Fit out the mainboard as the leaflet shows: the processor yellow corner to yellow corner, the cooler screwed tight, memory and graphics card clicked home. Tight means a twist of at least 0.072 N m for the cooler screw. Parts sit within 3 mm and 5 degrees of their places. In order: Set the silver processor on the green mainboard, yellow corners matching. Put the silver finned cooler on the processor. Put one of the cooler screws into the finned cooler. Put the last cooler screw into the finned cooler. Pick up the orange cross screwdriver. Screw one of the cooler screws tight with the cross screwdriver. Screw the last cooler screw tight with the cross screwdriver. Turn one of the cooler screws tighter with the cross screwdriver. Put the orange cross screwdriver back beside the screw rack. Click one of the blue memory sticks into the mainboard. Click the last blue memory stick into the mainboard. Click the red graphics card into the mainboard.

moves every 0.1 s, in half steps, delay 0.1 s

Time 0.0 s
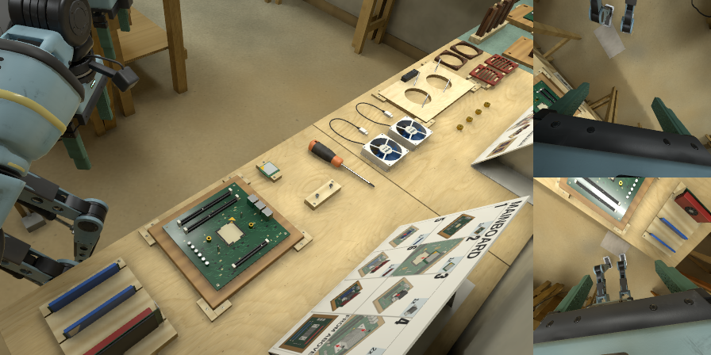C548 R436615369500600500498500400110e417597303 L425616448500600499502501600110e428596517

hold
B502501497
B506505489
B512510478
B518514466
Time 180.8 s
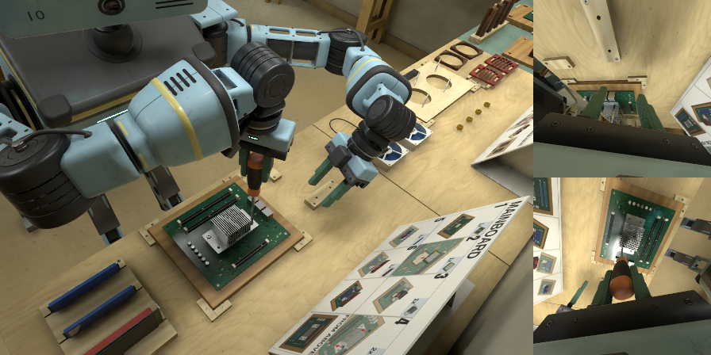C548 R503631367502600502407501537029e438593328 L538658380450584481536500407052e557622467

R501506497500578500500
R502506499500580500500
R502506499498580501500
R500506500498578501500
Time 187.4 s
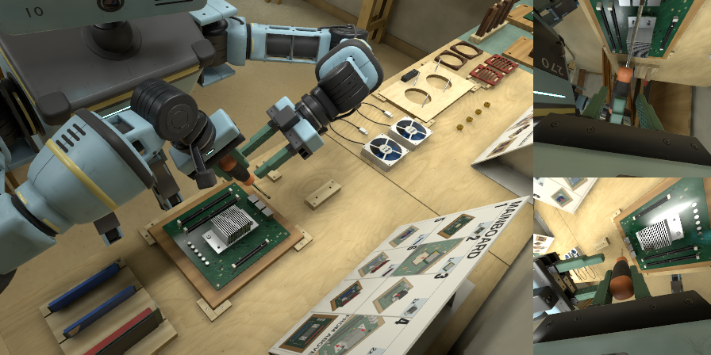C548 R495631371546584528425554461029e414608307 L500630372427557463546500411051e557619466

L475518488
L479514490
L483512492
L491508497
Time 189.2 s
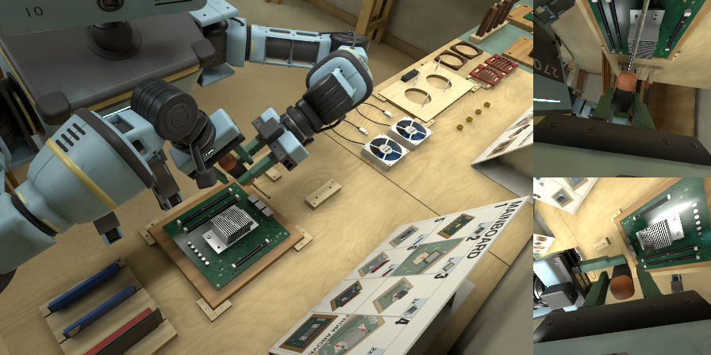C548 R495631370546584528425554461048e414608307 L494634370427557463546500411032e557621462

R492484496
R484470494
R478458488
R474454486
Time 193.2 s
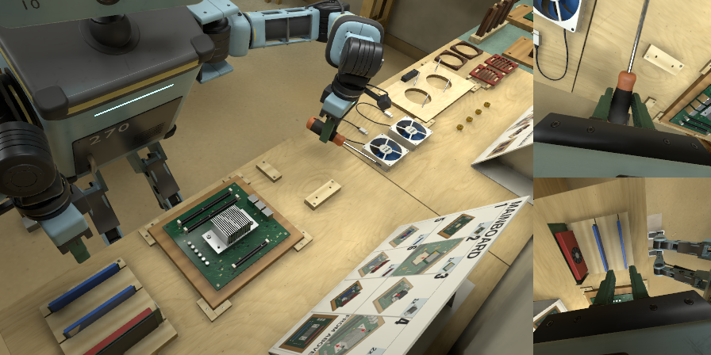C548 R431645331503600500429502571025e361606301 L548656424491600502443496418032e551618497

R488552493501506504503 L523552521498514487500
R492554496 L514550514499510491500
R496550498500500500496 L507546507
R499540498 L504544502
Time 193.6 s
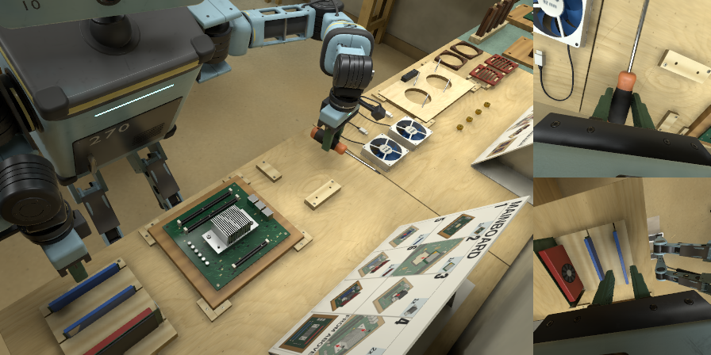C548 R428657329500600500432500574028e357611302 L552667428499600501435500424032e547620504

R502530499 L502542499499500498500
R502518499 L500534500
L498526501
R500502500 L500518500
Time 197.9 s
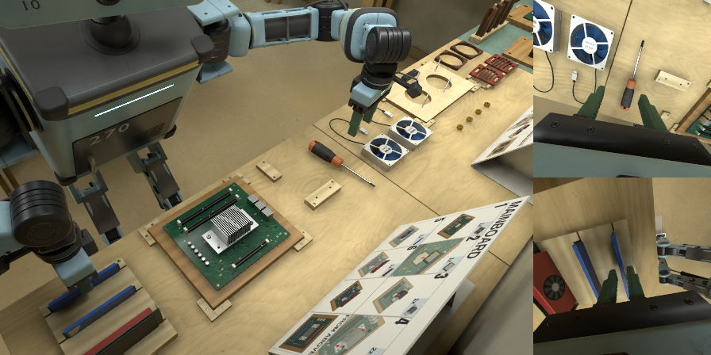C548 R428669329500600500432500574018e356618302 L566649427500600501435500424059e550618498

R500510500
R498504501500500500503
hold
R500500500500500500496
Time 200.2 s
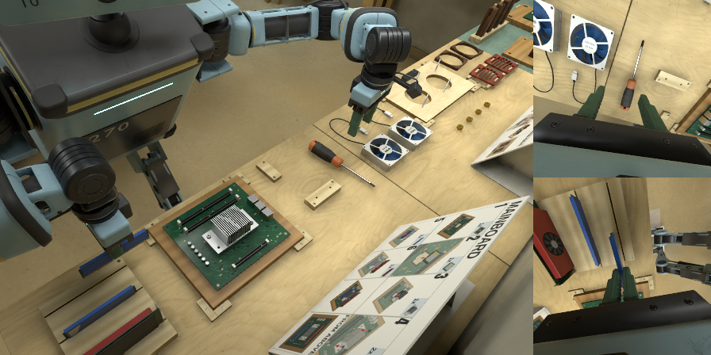C548 R444657341500600500432500574006e381611299 L566649427500600501435501424059e550618499

R575498563
R580500562
R578508563
R578506563
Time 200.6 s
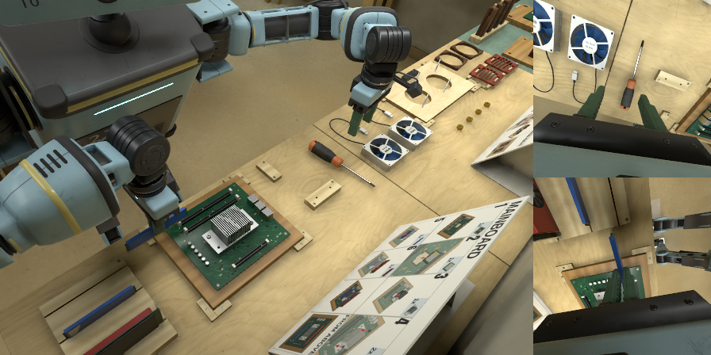C548 R460657355500600500432500574006e404608303 L566649427500600501435501424059e550618499

R575504563
R566502557
R555502550
R539508534
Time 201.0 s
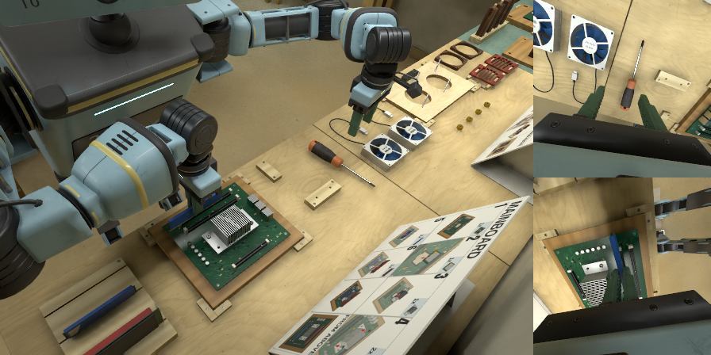C548 R476658368499600500432500574006e424608312 L566649427500600501435501424059e550618499

R525514519
R510518508
R502520503
R500514500
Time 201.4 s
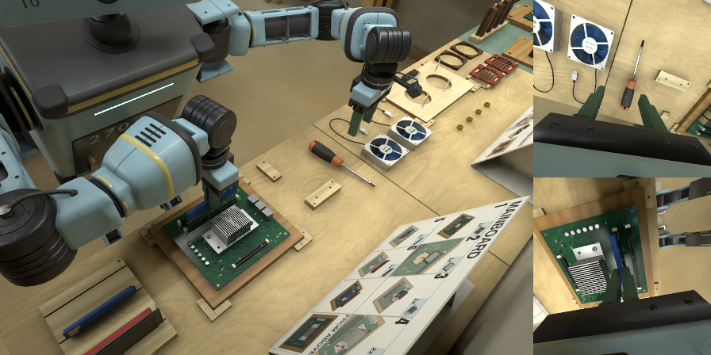C548 R482660373500600500432500574006e430609317 L566649427500600501435501424059e550618499

R500508500
R498502501
hold
hold
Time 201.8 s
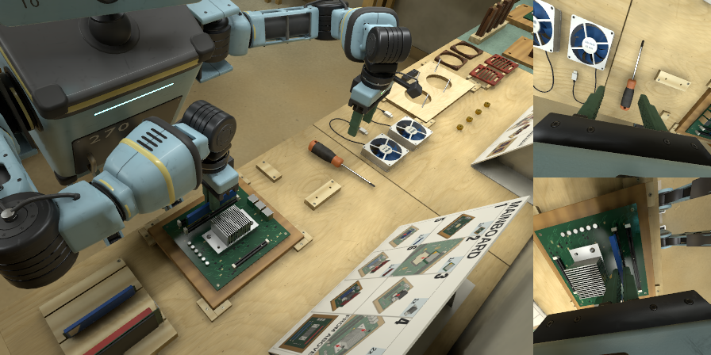C548 R482663373500600500432500574006e430610316 L566649427500600501435500424059e550618499

hold
R500500500
R500502500
R501504502
hold
R501502502
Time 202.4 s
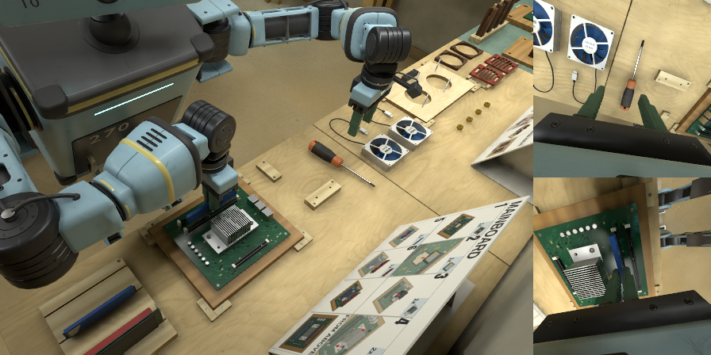C548 R482663373500600500432500574006e431610317 L566649427500600501435500424059e550618499

R500502500
R498502501
R498502501
hold
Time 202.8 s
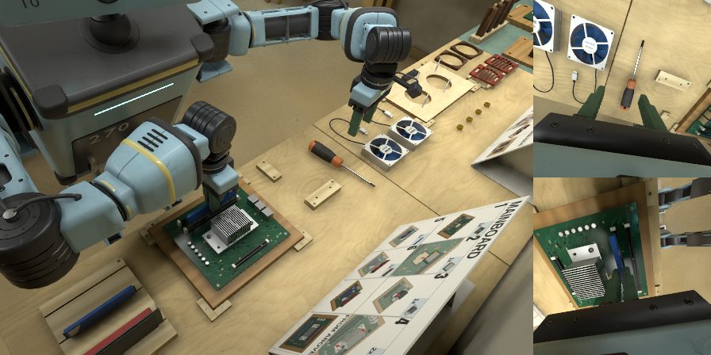C548 R482663374500600500432500574006e431611317 L566649427500600501435500424059e550618499

hold
hold
R502500499
hold
R501502497
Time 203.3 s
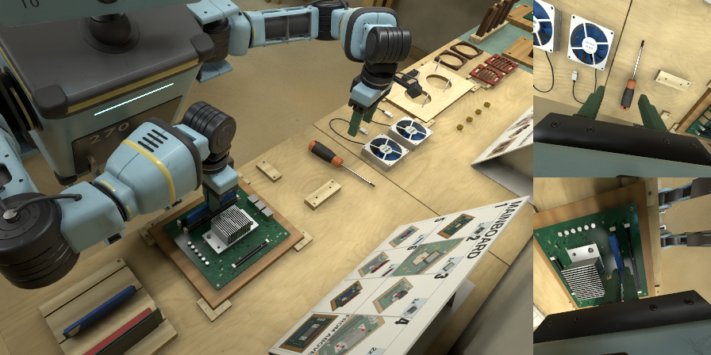C548 R482664374500600500432500574006e431611317 L566649427500600501435500424059e550618499

R499502498
R497502499
R497502499
R499504498
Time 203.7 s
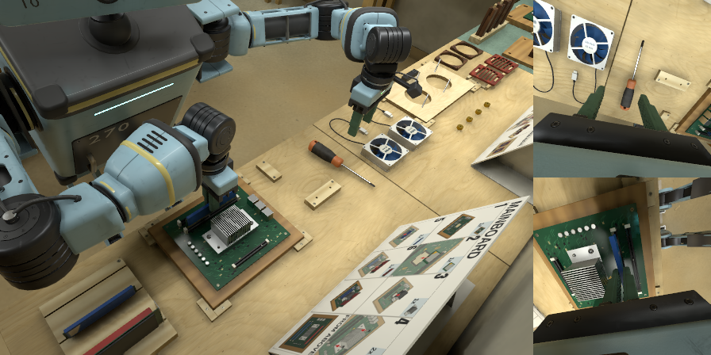C548 R482664373500600500432500574006e431611316 L566649427500600501435500424059e550618499

R502504499
R502506499
R499506498
R497506499
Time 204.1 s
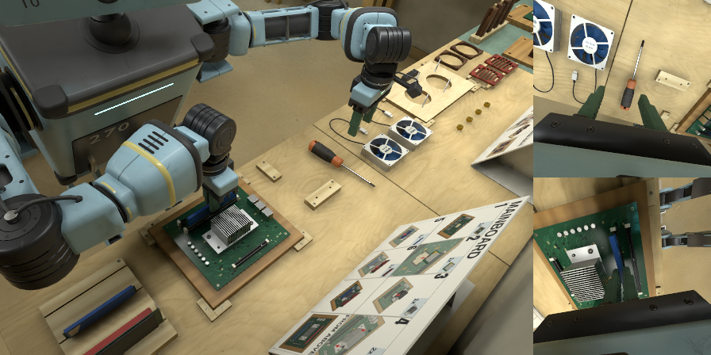C548 R482665373500600500432500574006e431611317 L566649427500600501435500424059e550618499

hold
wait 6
R498506501
hold
hold
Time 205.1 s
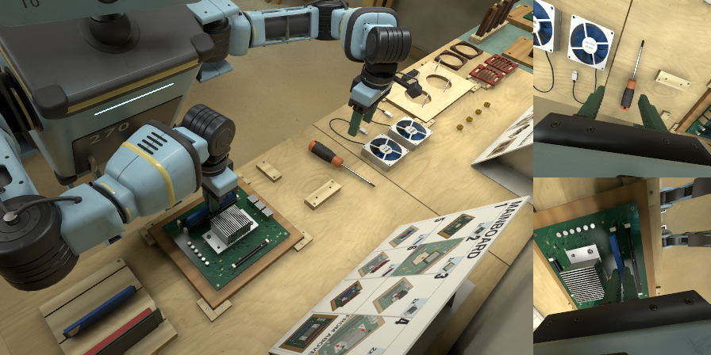C548 R482665374500600500432500574006e430612316 L566649427500600501435500424059e550618499

hold
R498504501
R498506501
hold
R500506500
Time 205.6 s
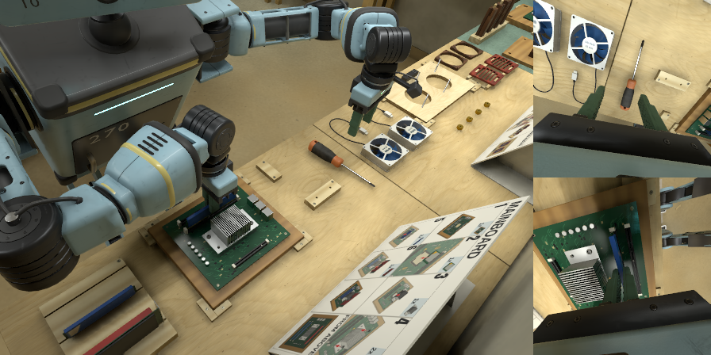C548 R482665374500600500432500574006e431612316 L566649427500600501435500424059e550618499

R497508499
hold
R498508501
R498508501
hold
hold
R498508501
R498510501
hold
R498510501
R498512501
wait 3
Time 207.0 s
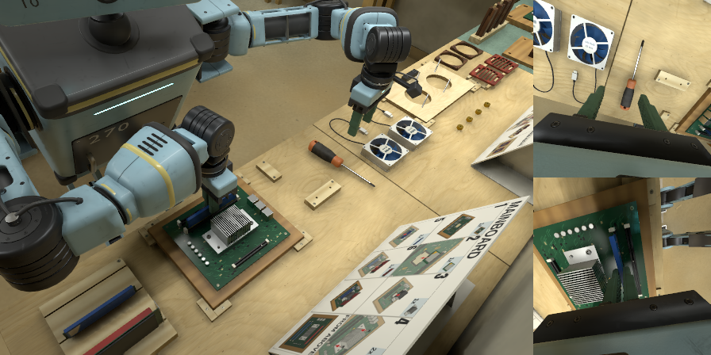C548 R482666374501600500432501574006e431612316 L566649427500600501435500424059e550618499

R500512500
R500514500
hold
R500516500
hold
R500516500
hold
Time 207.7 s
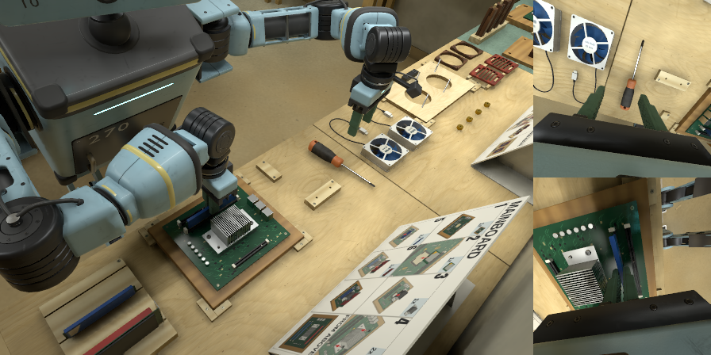C548 R482667374500600500432500574006e431613316 L566649427500600501435500424059e550618499

R500512500
hold
R498512501
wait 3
R498512501
R498514501
hold
hold
R500516500
hold
R498518501
hold
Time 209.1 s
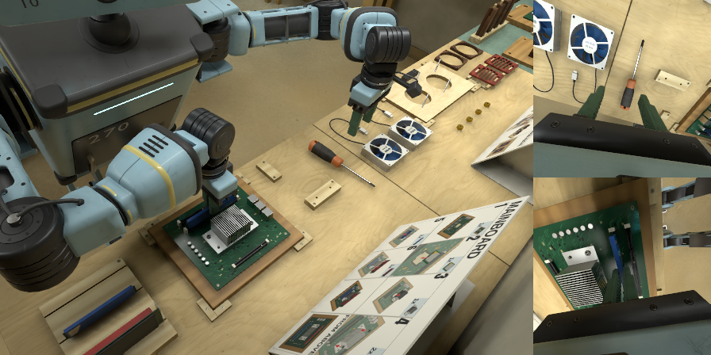C548 R482667374501600500432501574006e431613316 L566649427500600501435500424059e550618499

R499520503
R498520501
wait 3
R500518500
R501516502
R501514502
R501512502
R501510502e500498500
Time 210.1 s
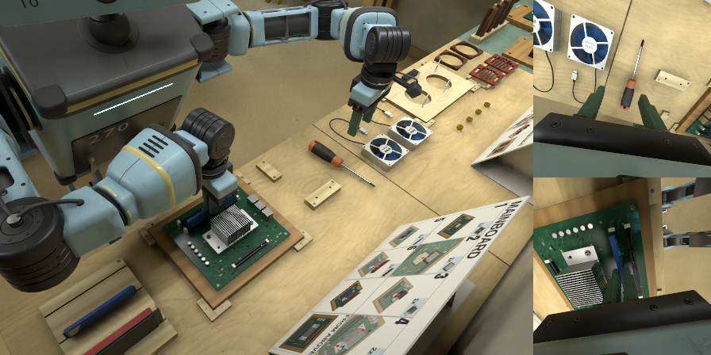C548 R482667374501600500432501574006e431613316 L566649427500600501435501424059e550618499

R503506501
R503504501
R503500501
R501498502
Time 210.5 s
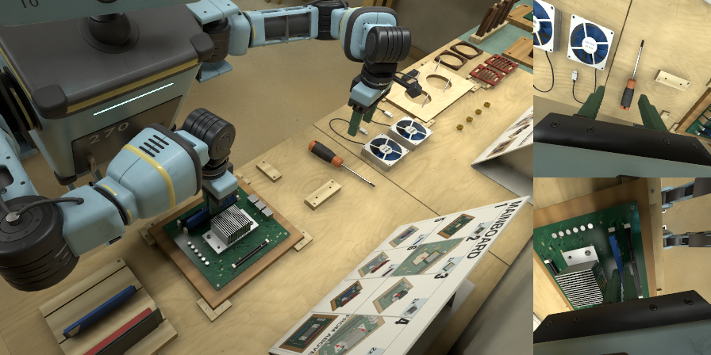C548 R482667374500600500432500574006e431612316 L566649427500600501435501424059e550618499

hold
R500496500
hold
hold
R500494500
hold
R500492500
R500490500
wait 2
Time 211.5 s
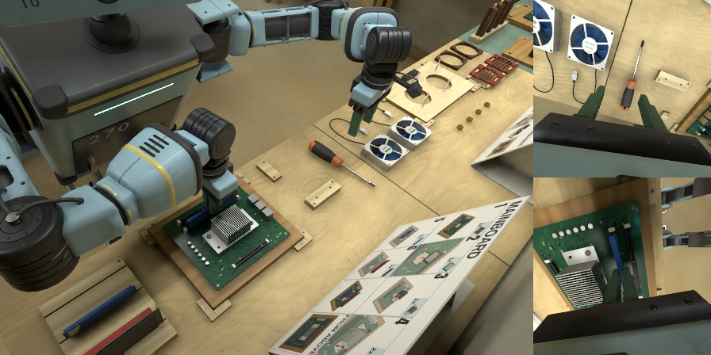C548 R482667374500600500432500574006e431612316 L566649427500600501435500424059e550618499

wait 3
R500496500
R500498500
R500498500
R500498500
R500498500
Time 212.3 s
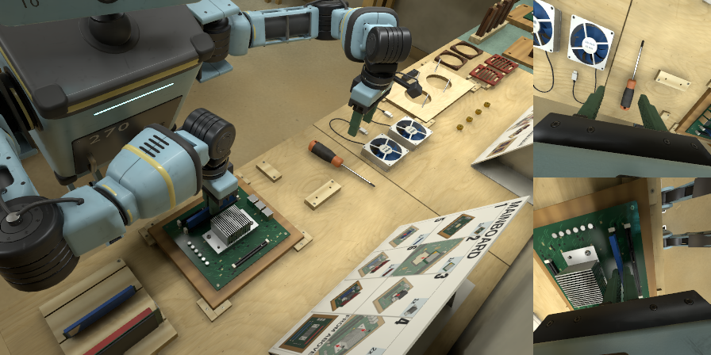C548 R482667374500600500432500574006e431612316 L566649427500600501435500424059e550618499

R500500500
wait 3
R500502500500500500514
R500502500500500500510
hold
hold
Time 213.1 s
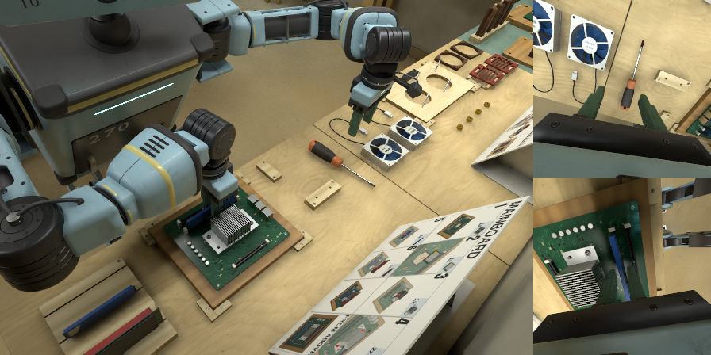C548 R482667374500600500432500574020e431612316 L566649427500600501435500424059e550618499

hold
hold
R500500500500500500506
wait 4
R500496500
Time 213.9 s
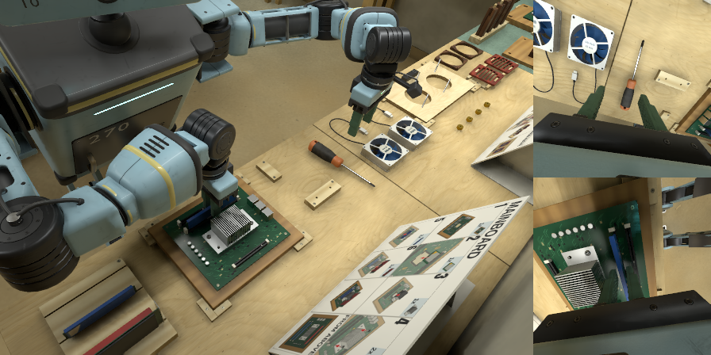C548 R482667374500600500432500574016e431612316 L566649427500600501435500424059e550618499

R497490499
R499476498
R499464496500502500500
R498458494500506500500
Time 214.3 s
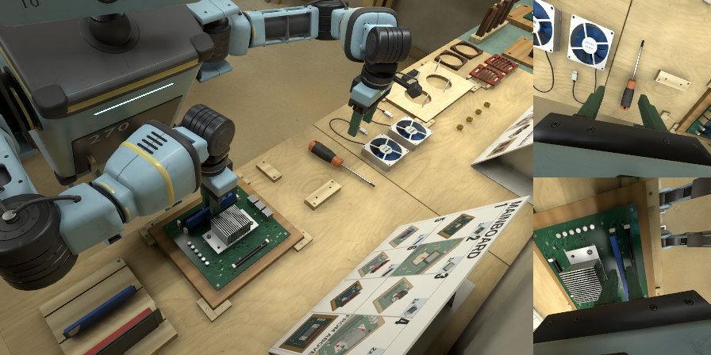C548 R482664373500600500432500574016e430611316 L566649427500600501435500424059e550618499

R496460493500510500500
R489466488500520500500
R482474481500530500500
R480482477500536500500
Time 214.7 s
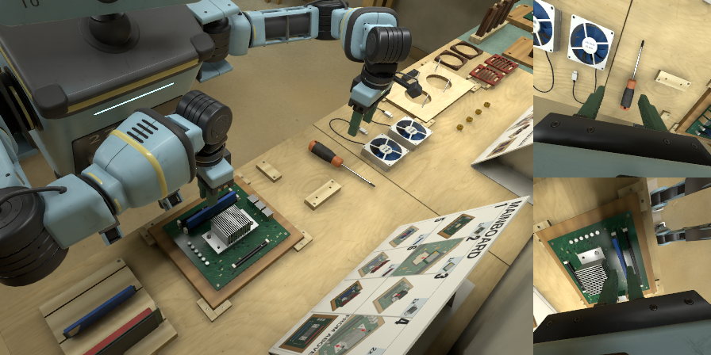C548 R480656371500600500441500581016e428606315 L566649427500600501435500424059e550618499

R480486477500536500500
R482492476500536500500
R483498478500538500500
R483500478500538500500
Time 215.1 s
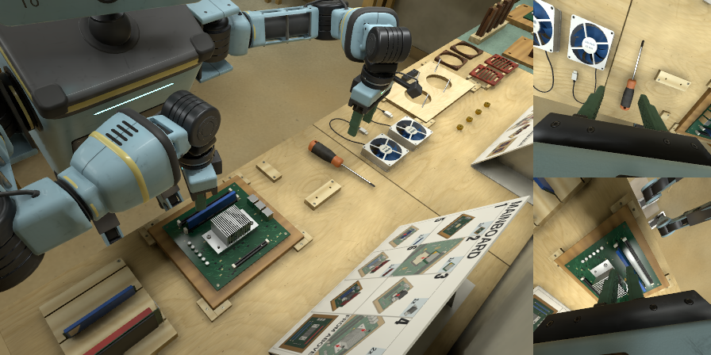C548 R476653366501600500465500594016e423604312 L566649427500600501435500424059e550618499

R482500476500536500500
R482500476501536502500
R482498476501538502500
R483498478498538501500
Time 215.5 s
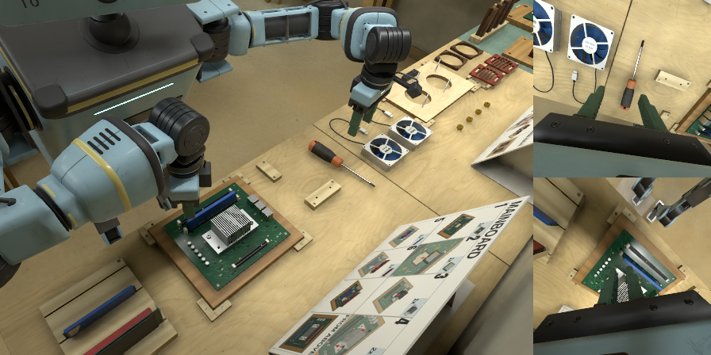C548 R472653361500600501492499600016e417604309 L566649427500600501435500424059e550618499

R484498479498536501500
R483498478500536500500
R482498476500536500500e467486491
R481498474500536500500 Le500500500
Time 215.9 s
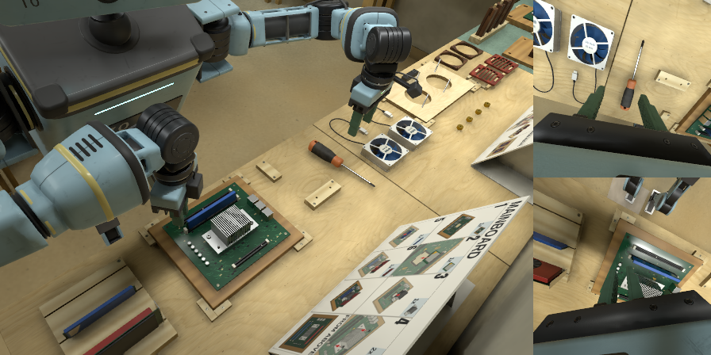C548 R468653356500600500520500598016e411603306 L566649427500600501435500424059e550618499

R481498474500536500500e469494489
R483496475499536498500
R482506476501538502500
R483498475500538500500
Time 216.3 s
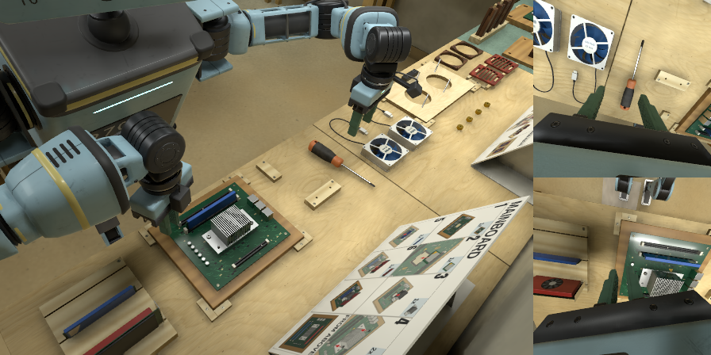C548 R464653351501600500546500589016e404601304 L566649427500600501435500424059e550617499

R482496476500536500500
R480498477500536500500
R480500477498536501500
R480502477498536501500
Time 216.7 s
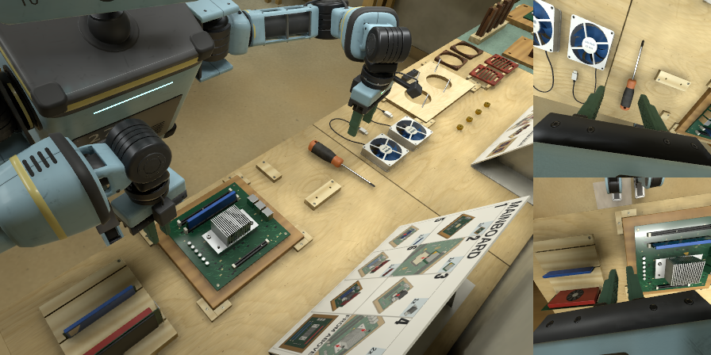C548 R460652346501600500569500573016e398601302 L566649427500600501435500424059e550617499

R481502479500536500500
R481502479500538500500e469494497
R483500478500538500500
R483500478500536500500
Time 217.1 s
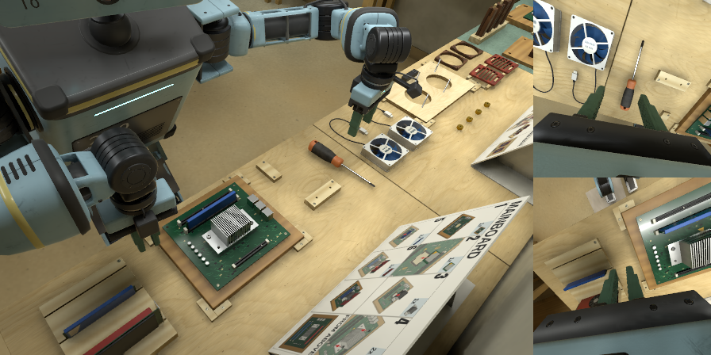C548 R456653341500600499586500551016e391601301 L566649427500600501435501424059e550618499

R486500478500536500500
R483504478501538502500
R483504478500536500500
R484502479500536500500
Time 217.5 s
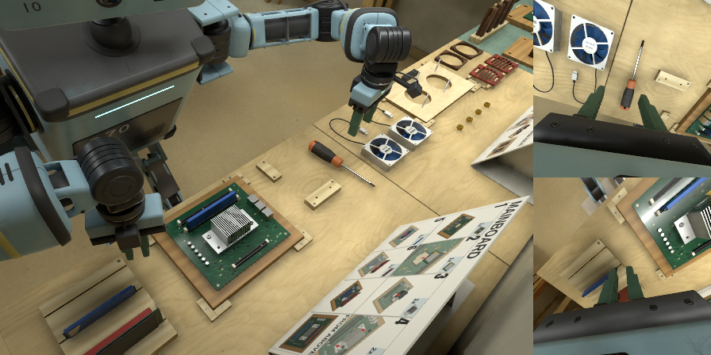C548 R452653337500600500597500525016e385601300 L566649427500600501435500424059e550619498

R484502479500536500500
R483502478500536500500
R482502476500538500500e471496500
R483500478500538500500
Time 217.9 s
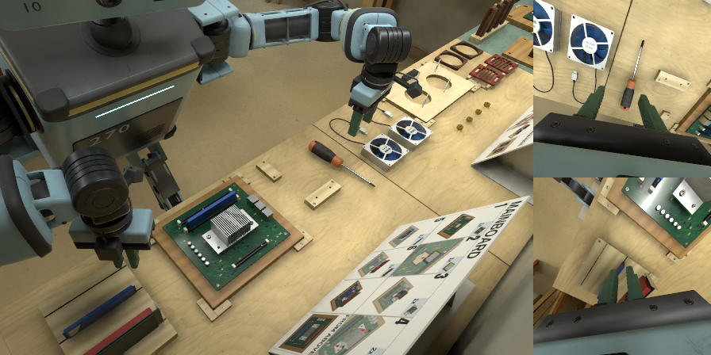C548 R449654332500600500600500498016e380602300 L566649427500600501435500424059e550619498

R485500477500536500500
R482504476500536500500
R482500476500536500500
R481500479500536500500
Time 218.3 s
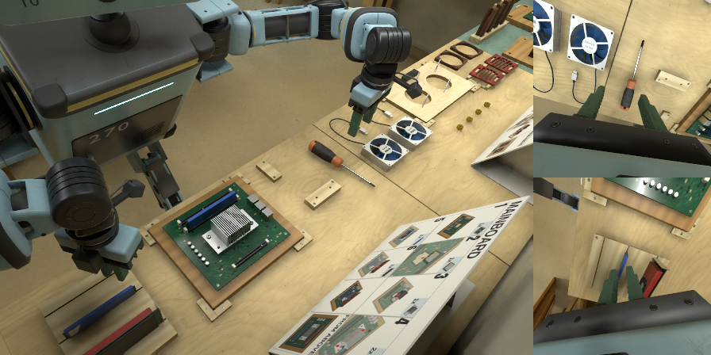C548 R445654327500600500596500471016e374602300 L566649427500600501435500424059e550617499

R484500479500536500500
R483502478498538501500
R483506478498538501500
R484512479500536500500
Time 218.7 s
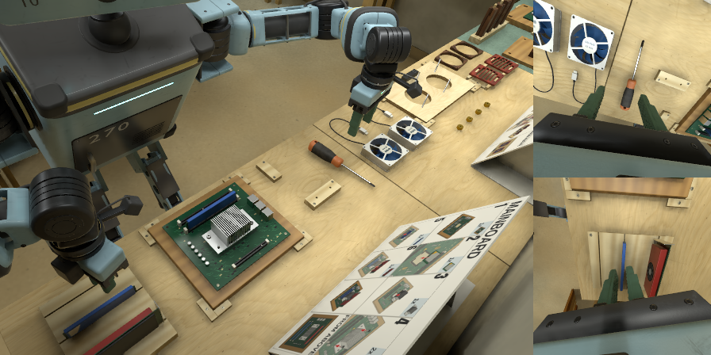C548 R441654322500600499584500446016e368603300 L566649427500600501435500424059e550617499

R487518480500534500500e481504503
R489524483500528500500
R491528489500518500500
R493530493500510500500
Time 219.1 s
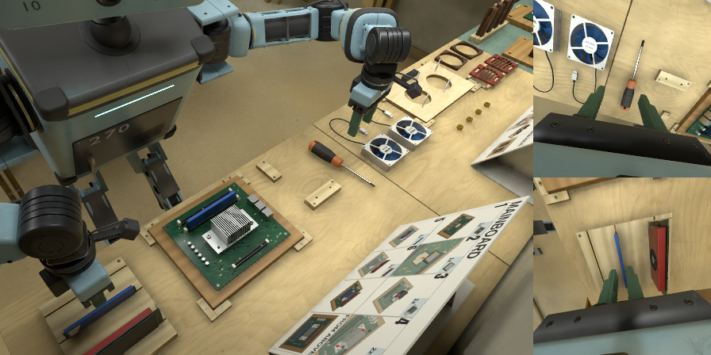C548 R439658319500600500569500428016e364604301 L566649427500600501435501424059e550618498

R498532497
R500522500
R501510502
R500502500
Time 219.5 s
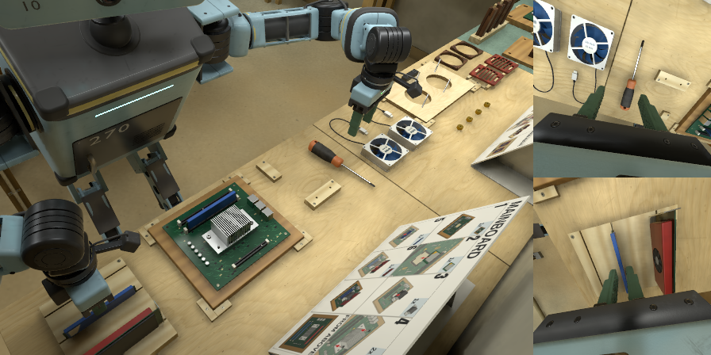C548 R438664318500600500567500426016e363607301 L566649427500600501435501424059e550618498

hold
hold
R500502500
R500504500
R498508501
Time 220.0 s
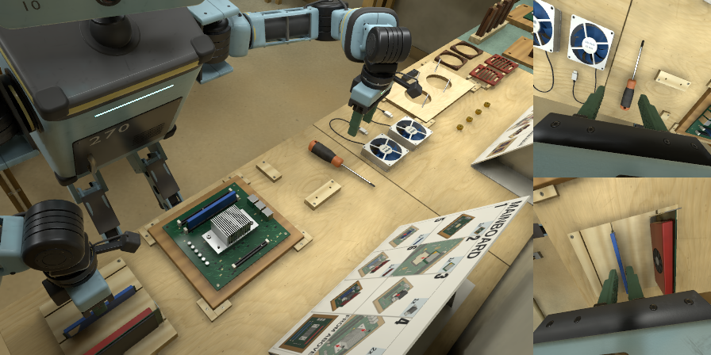C548 R438664318500600500567500426016e363607301 L566649427500600501435500424059e550618498

R498512501
R500514500
R501514502
R503516501
